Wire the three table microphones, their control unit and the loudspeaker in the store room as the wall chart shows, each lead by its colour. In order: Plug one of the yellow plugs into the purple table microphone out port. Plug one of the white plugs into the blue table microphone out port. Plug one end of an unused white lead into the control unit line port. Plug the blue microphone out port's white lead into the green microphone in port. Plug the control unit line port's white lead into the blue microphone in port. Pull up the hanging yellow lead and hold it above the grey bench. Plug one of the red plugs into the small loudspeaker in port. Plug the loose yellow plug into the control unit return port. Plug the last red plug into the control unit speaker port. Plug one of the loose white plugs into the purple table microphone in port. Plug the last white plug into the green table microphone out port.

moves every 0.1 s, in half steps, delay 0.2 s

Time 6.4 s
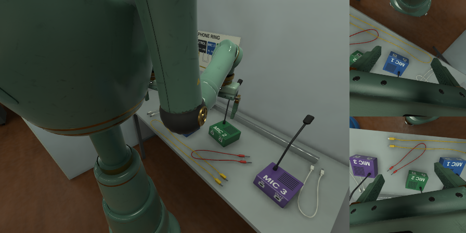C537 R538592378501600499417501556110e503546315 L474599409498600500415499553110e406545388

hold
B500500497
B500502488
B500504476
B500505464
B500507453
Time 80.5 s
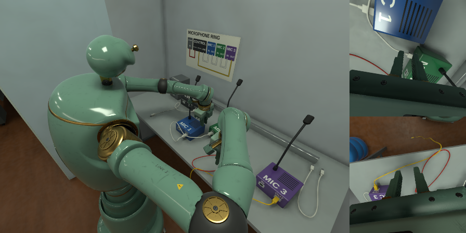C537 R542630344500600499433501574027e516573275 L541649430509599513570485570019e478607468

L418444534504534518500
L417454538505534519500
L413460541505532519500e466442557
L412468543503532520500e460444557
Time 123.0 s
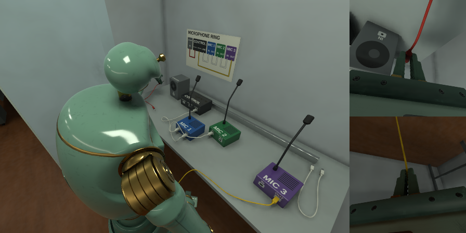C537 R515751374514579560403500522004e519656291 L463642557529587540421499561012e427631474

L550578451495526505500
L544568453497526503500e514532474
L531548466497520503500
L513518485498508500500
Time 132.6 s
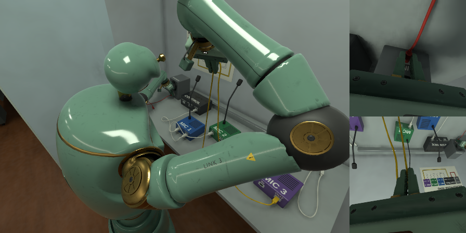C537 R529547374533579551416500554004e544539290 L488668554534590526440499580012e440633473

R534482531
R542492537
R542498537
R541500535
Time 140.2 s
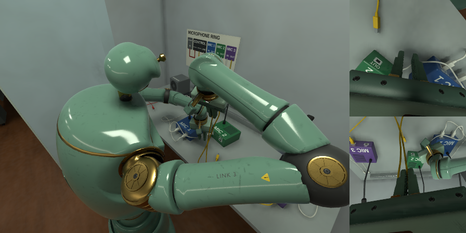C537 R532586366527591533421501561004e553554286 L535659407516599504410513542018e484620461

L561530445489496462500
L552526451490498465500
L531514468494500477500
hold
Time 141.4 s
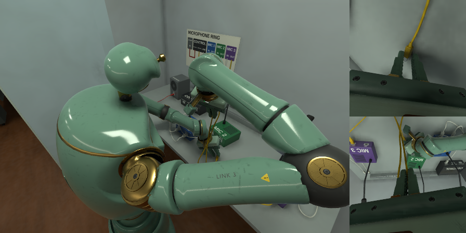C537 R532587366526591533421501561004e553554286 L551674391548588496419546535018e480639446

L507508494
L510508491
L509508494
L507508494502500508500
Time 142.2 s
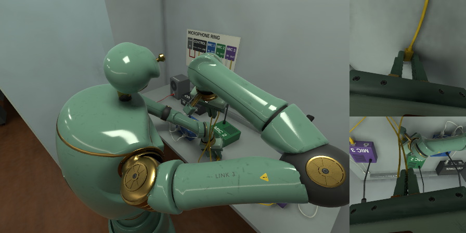C537 R532586367527591533421501561004e553554286 L553675390542591499416539537018e483639442

L502506500516500533500
L502508500517500535500
L500508500516500531500
L500508500508500519500
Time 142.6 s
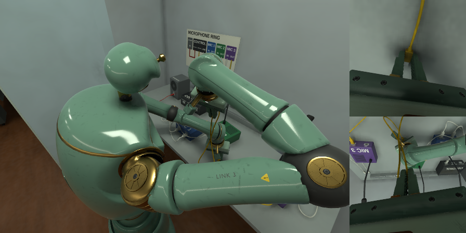C537 R532587366527591533421501562004e553554286 L554675390521597508410517539016e492633434

hold
L498506500500500500492
L498504500500500500492
L498504500500500500492
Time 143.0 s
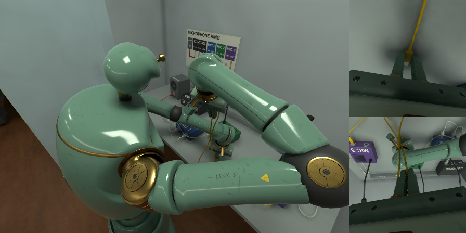C537 R532587366527591533421501561004e553554286 L554675390506599515408500540016e498629427

hold
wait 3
L486474510
L472442519500502500500
L456426533500504500500e502450571
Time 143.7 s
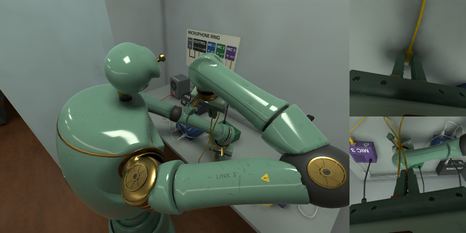C537 R532587366527591533421501561004e553554286 L554675390507599515408500540015e498629427

L442426542500506502500e502420596
L430434551501508504500e494406604
L421442558499510504500e479404602
L416452561499510504500e461418596
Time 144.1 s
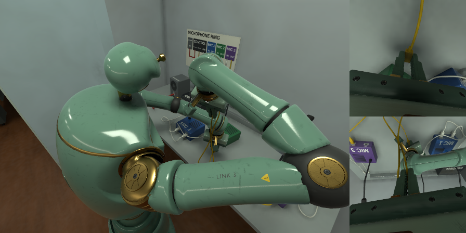C537 R532586366526591533421501561004e553554286 L546662396508598515410501543015e497619442

R501500504498500500500 L414462563499510504500
R514512523497498503500e511516528 L415470567500510502500
R527524545495498503500e519528547 L416476569500510502500
R534536558493498504500 L419484573500508502500
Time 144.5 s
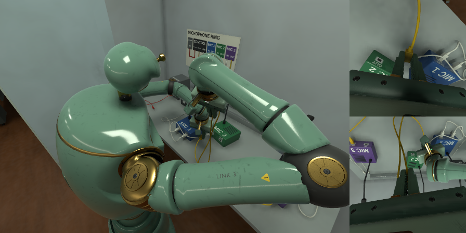C537 R532587367526591533421501561004e553554286 L529652409509599514413500550015e489603462

R533544560493496504500 L421488574500508502500
R524556556495496503500 L423494576500510502500e394500556
R516568550495498503500 L429498581500510502500e382506548
R507582546495498503500 L437502591502510501500
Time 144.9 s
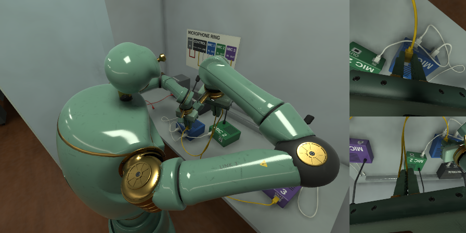C537 R539594378522593528420501560004e557561297 L512648424510599513417501555015e471600477

R498590542495496505500 L447504597502510501500
R492594537497496503500 L456504601500508500500
R487596532497496503500e505572540 L467502602500508500500e380488506
R479594532497496503500e501574539 L478506606502510500500e403482498
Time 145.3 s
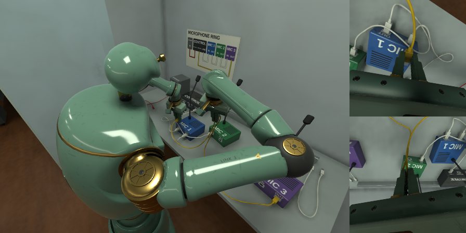C537 R541611388518595524418501558004e560572308 L499648443510599513421500562015e444601486

R474594531497496503500 L489510609502510501500
R470592530 L505516608502510500500
R465592527499498502500 L520524602502510500500
R462592521497498503500 L536536592502510500500
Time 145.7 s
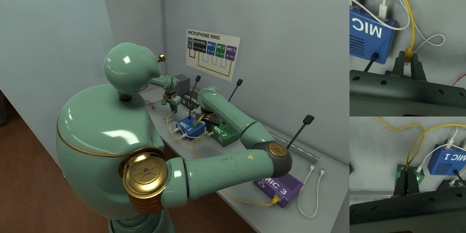C537 R537632395516596521417501555004e560587317 L494650466510599512426499567015e422597487

R461592517497498503500e480568529 L550544583501510498500
R459590510497498503500e479570523 L560550572501510498500
R458588504 L566552562501508498500
R462580503498500500500 L564550553502508500500
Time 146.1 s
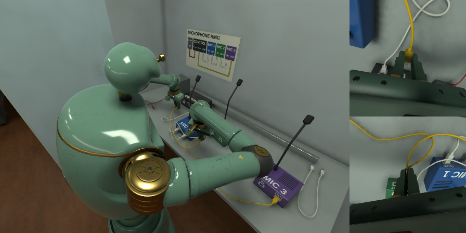C537 R529652400514597519416501554004e557600325 L501657487511599511431499572015e423599487

R467568502 L554540545502508500500
R482538500499500502500 L533522525
hold
R498498499500500500500
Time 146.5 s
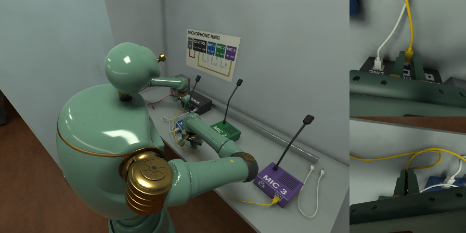C537 R522668401513598517416502554004e552612328 L513667498511599511435499576015e435607486

hold
hold
R500500500
hold
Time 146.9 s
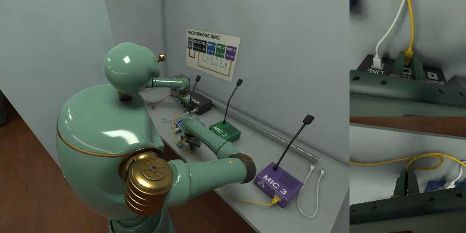C537 R520671401512598517416501554004e552613329 L515669501512599511435499576015e437608485

hold
R500500502
hold
hold
hold
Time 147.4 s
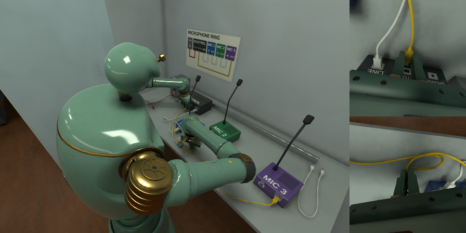C537 R521671402512598517416501554004e551613329 L515669500512599511435499576015e437608485

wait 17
L505496513500502498500
L508494525
L509496520
L509498510
L510498506
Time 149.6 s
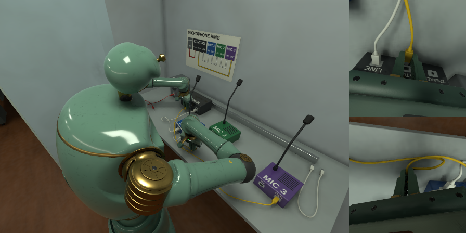C537 R520671402512598517416501554004e551613329 L516668503513599511436500577015e438608485

L510498508
L510500508
L512502507
L512506507
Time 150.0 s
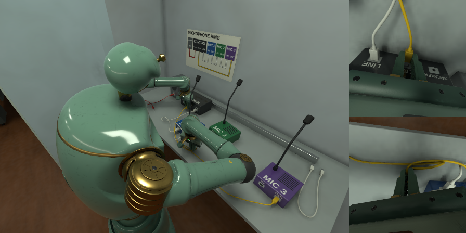C537 R520671402512598517416501554004e551613329 L518668505513599511436500577015e440608485

L512508507
L514508509
L515508511
hold
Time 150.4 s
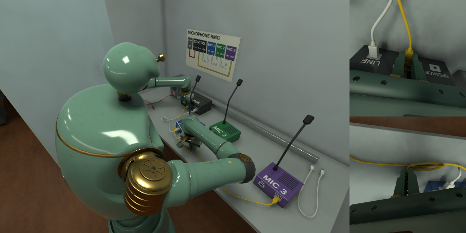C537 R520671401512598517416501554004e551613329 L520668506513599511436500577015e442609485

hold
L505504503
L502500500
L500500498
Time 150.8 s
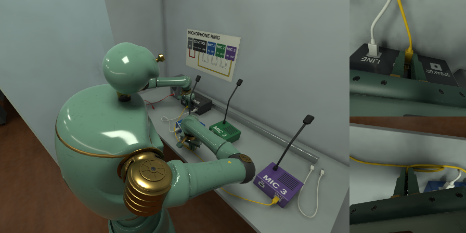C537 R520671401512598517416501554004e551613329 L520668507512599511436500577015e443609484

L497500495
hold
hold
hold
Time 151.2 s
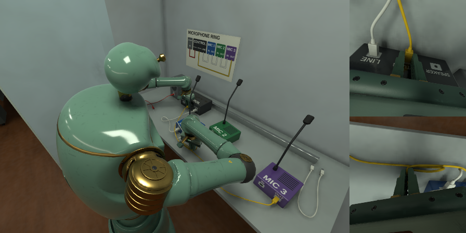C537 R521671402512598517416501554004e552613329 L520668507513599511436500577015e442609485

R500498498500500500518 L499500494498502500514
L497500495498502500512
L498498499500500500500
hold
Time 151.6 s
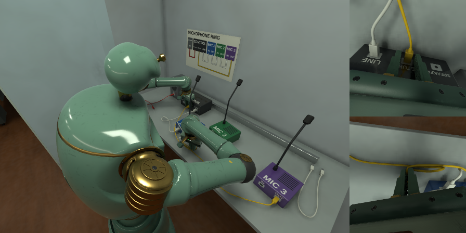C537 R521671402512598517416501554004e552613329 L520668507513599511436500577029e442609485

hold
hold
R498500499 L477466499496506499500
R498496499 L452436499492514500504
R495478497496500501500 L425440505488522501500
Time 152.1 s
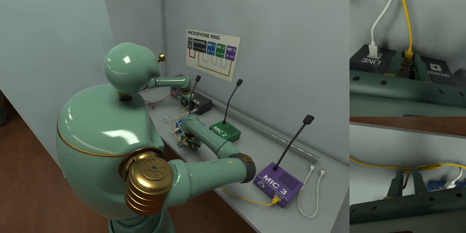C537 R521671402512598517416501554022e552613329 L520668506513599510437500577027e442609485

R497458495493500504500 L416464510486532501497
R498442490491500506500 L442484508496562501500
R499430486489500507500 L478494501508592500500
R500424482487500507500 L495500497514606499500
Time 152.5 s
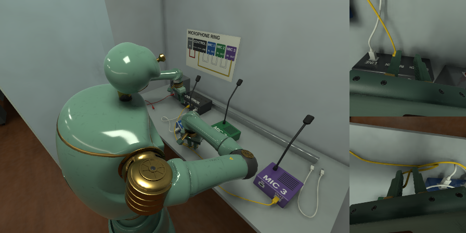C537 R520665401510599513416501554022e552609330 L505657508514599500454506588028e428601487

R500424482487500507500e509440502 L500500498516608498500
R499452486e504464501 L498500500516608498500
L492498502516602496500
L456500506503576497500
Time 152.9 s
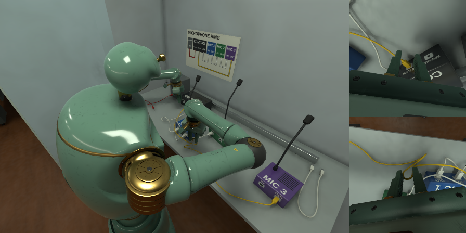C537 R520649398506600506416502554022e555596331 L506657507515599499530496595028e426601487

L417500513489546496500
R498498500 L397504516483532496500
L393508515482530494500
L396512514482530494500
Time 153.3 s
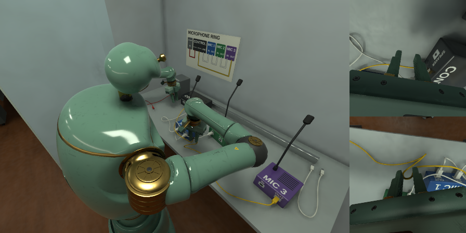C537 R520649397505600505416502554022e555595331 L498657508516598492570494571028e419599486

L396514514480530494500
L396518512480528492500
L398524510481528490500
L409524505486522493500
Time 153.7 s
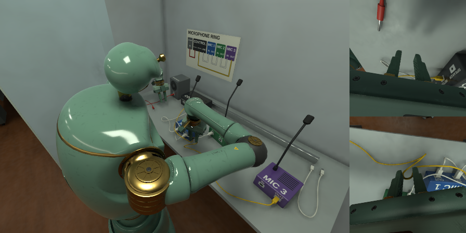C537 R520649397505600505416502554022e555595331 L473660511517595473586500552028e408589484

L424522501491516496500
L455514500495508497500
hold
L498500499
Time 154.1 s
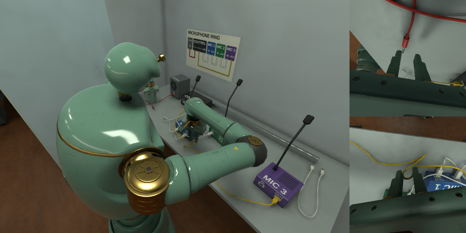C537 R520649397505600505416502554022e555595331 L455665512517591462592499539028e404584482

hold
hold
hold
L499518496
L497536495502500501500
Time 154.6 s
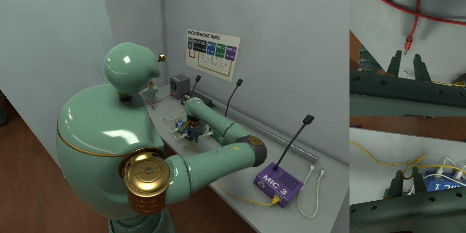C537 R520649397505600505416502554022e555595331 L454665512517591462592499539028e403584482

L497538495
L497530497
L500522498
L502514500
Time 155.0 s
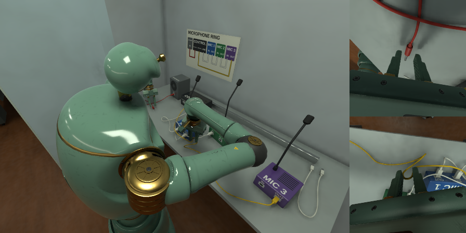C537 R520649397505600505416502554022e555595331 L454671511516591462592499539028e404586483

L500506500
hold
hold
L500498498500500500472
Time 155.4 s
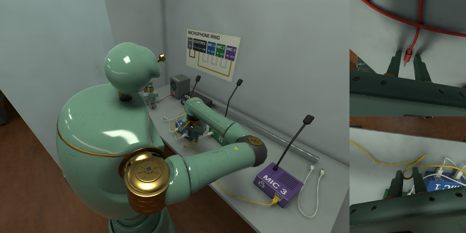C537 R520649397505600505416502554022e555595331 L454675511517591462592499539028e405588483

hold
hold
hold
hold
